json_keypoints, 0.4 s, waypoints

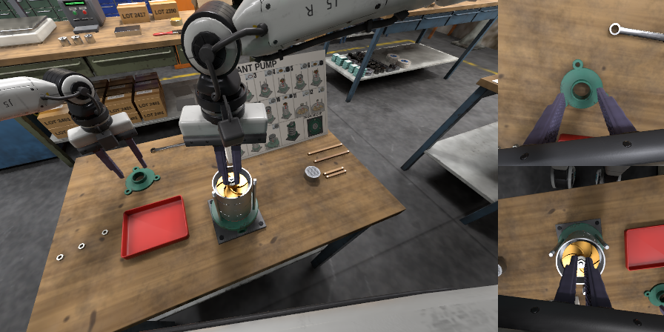R 392 -1 180, 0 0 -100, 5 100 0, 12. L 549 302 63, 0 0 -100, 49 -87 0, 56. Base. Head -7 50. Camera 146 -9 513, 63 -8 -77, -12 -99 0
{"right": {"points": [391.9, -1.0, 300.4, 390.7, -16.8, 180.3, 392.4, 15.6, 180.4]}, "left": {"points": [549.4, 301.6, 183.0, 567.8, 268.3, 63.0, 530.7, 335.0, 63.1]}, "base": [0.0, 0.0, 0.000], "head": [-0.122, 0.880]}

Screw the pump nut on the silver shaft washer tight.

{"right": {"points": [392.7, 0.1, 299.8, 381.6, -9.3, 179.8, 404.8, 8.9, 179.8]}, "left": {"points": [549.4, 301.8, 183.6, 567.7, 268.5, 63.7, 531.0, 334.9, 63.6]}}
